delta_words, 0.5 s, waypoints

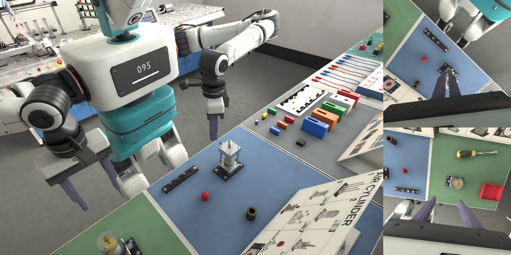R -256 451 298, 0 100 0, -76 0 -65, 71. L 40 499 543, 0 100 0, -2 0 100, 9. Base. Camera 684, -4 65 76, 100 7 0

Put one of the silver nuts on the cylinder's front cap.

R right 0 tipaway 0 L right 26 down 20 away 4 ccw 20 close 9
